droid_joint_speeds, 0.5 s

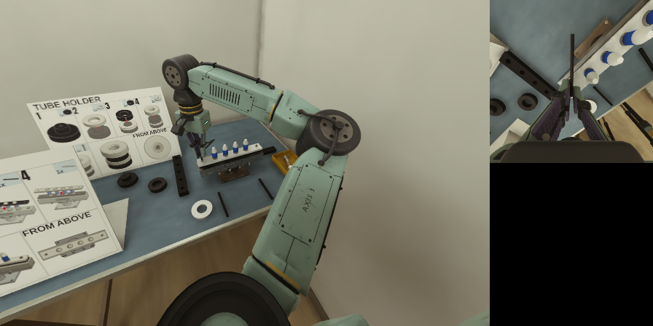R joints 54 109 -74 100 112 -101 89, 698 0 138, 0 0 -100, -61 -79 0, 4. Torso joints 618. Base. Head -16 43. Camera 237 -23 493, 70 -20 -68, -28 -96 0

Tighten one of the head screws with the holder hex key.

[-0.05, -0.08, 0.06, 0.00, -0.06, -0.07, -1.80, 1.00, 0.001, 0.000, 0.000, 0.000, 0.00, 0.00]
